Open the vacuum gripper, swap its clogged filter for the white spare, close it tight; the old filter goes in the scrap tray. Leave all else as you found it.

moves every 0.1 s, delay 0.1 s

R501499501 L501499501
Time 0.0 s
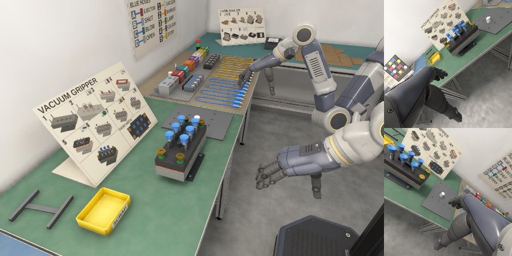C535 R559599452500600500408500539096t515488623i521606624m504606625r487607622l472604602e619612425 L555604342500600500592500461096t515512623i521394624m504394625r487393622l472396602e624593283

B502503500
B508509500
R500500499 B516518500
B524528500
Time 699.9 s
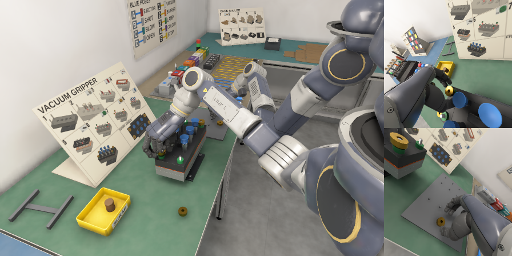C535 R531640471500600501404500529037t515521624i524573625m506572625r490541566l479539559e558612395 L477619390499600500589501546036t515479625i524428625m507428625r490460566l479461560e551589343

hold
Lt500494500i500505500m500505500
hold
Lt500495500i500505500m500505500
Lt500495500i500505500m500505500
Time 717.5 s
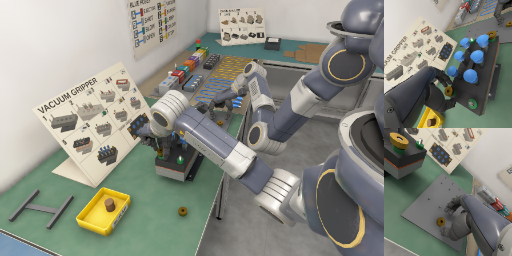C535 R531640471500600501404500529037t515521624i524573625m506572625r490541566l479539559e558612395 L477620390500600499558499418036t515479624i524428626m506428625r490459564l478460557e549602331

L500498499500449501500l500500501
L500498500500449501500l500500501
L500499499500448501500l500500501
L501498499499448501500
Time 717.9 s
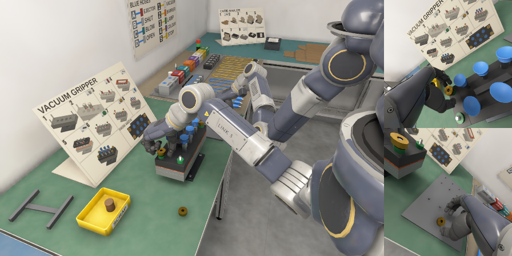C535 R531640471500600501404500529037t515521624i524573625m506572625r490541566l479539559e558612395 L478620390501600500598499481036t515479624i524428626m506428625r490459566l478461559e557597335

L500497499499452501500
L499497499500471501500
L500498498500490500500
hold
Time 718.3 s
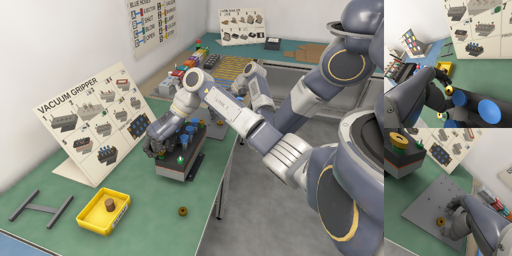C535 R531640472500600500404500529037t515521624i524573625m506572625r490541566l479539559e558612395 L477619391500600500590500544036t515479624i524428626m506428625r490459566l478461560e553587344

L501499498500500500500
Lt500496500i500506499m500504500
Lt500495500i500507499m500505500
Li500506500
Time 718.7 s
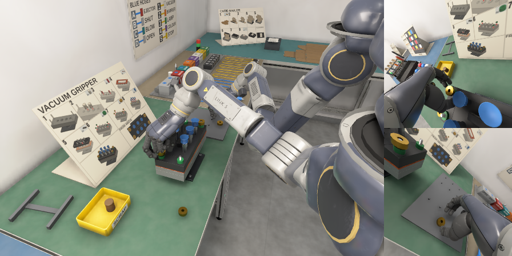C535 R531640471500600501404500529037t515521624i524573625m506572625r490541566l479539559e558612395 L477619390500600499589500546034t515478624i524429626m506429625r490459566l478461560e553587345

Lt500496500i500504500m500505500
Lt500496500i500499500m500505500
Lt500496500m500505500
Lt500496500m500501500
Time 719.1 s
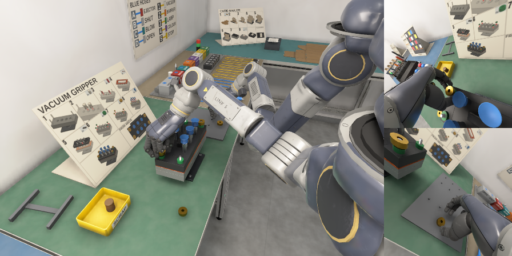C535 R531640471500600501404500529037t515521624i524573625m506572625r490541566l479539559e558612395 L477619390500600499589500545023t515472624i524434625m506435625r490459566l478461560e553587345

Lt500498499i500502499m500502499
Lt501493498i499505499m500504498r500500498l501500498
Lt501488496i499508498m499507497r500500497
L500500499500504500500t501490497i499506499l501500497
L501500499500522500500t501488497i499506499m500507498r500500497e510512490
L501500499501541500500m500506498r500500497l501500497
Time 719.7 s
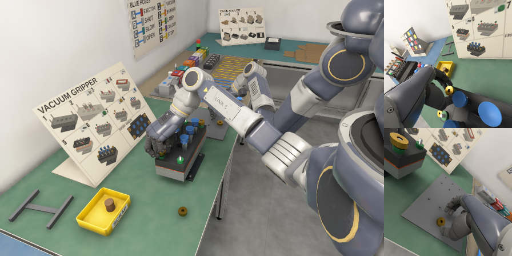C535 R531640471500600501404500529037t515521624i524573625m506572625r490541566l479539559e558612395 L477620390500600499590500543019t515470624i524435625m506437625r490459563l479461557e553588344

L501500499501549500500t501487497
L501500499500551500500t501486496i499508498m500508497r500500497l500500498
R500499499 L501501499500551500500t501484495l500500498
L501501499500551500500t501483494i499509497m500509496r500499497e488511491
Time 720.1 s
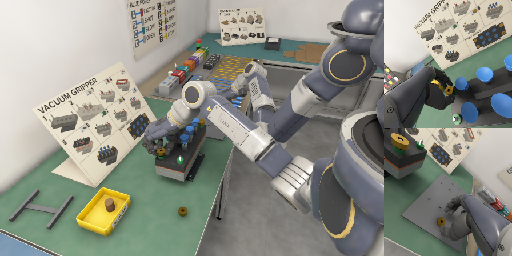C535 R531640471500600501404500529037t515521624i524573625m506572625r490541566l479539559e558612395 L478619390500600500597500476018t515469624i524435625m506437625r490460560l479461554e557598335

L501501499500552500500l500499498
L501500499500548500500r500499498
L501500499501530500500
Lt501486496i499507499m500507498r500499499l500499499
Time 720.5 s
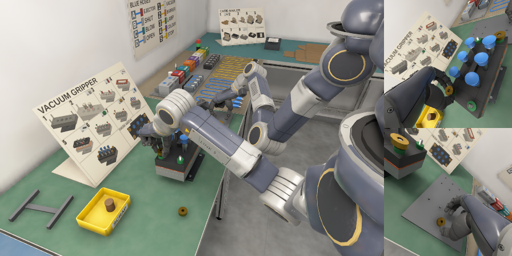C535 R531640471500600501404500529037t515521624i524573625m506572625r490541566l479539559e558612395 L477620390499600499553500416018t515469624i524436625m506437625r490459557l479460552e549601332

Lt502484495i499508498
Lt502483494m500508497r499499499l500499499
Lt501487496i499506498m500506497l500499500
Lt500496499i499502499m500502499r501500500l500500501
Lt500501500i500499500m500499500r501501500l500501500
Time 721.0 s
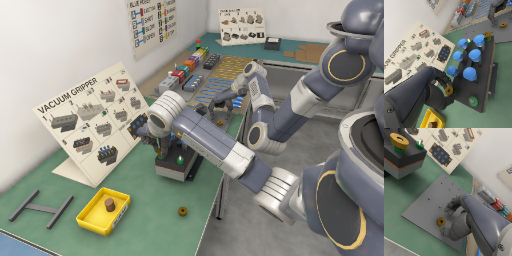C535 R531640471500600501404500529037t515521624i524573625m506572625r490541566l479539559e558612395 L477620390499600500546501411019t515470624i524436625m506437625r490458556l478458551e548601332

Lt500502500i500498500m500498500
Lt500503500i500497500m500497500
Lt500504500i500496500m500496500
Lt500506500i500495500m500493500r499500503l501500502
Lr499501504l501501505
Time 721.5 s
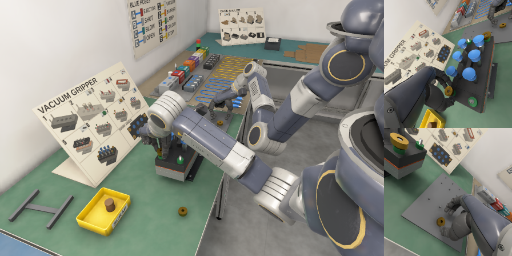C535 R531640471500600500404500529037t515521624i524573625m506572625r490541566l479539559e558612395 L478620390500600500546500411028t514474624i524431625m506432625r491459556l478460551e548601332

Lt501503500r500501507
Li500499500
L500499499500497500500r500500502l500500504
L500499499500479500500r500500502e513498500
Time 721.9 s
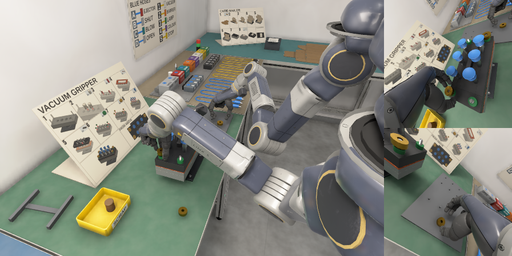C535 R531640471500600501404500529037t515521624i524573625m506572625r490541566l479539559e558612395 L477620390500600500546500411035t515478624i524428625m506428625r490460563l479461556e548601332

L501499499500459500500r500500502l500500502
L502499499500450500500r500500502l500500501
L501499499500448501500r500500502
L500498500500449501500
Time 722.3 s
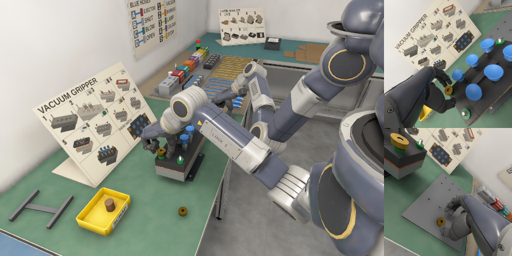C535 R531640471500600501404500529037t515521624i524573625m506572625r490541566l479539559e558612395 L478620390501600500589499454035t515478624i524428625m506428625r490460565l478461559e555600333

L500499499499449500500
L500499499499448500500
L500498499500452501500
L500497499500470502500e490479517
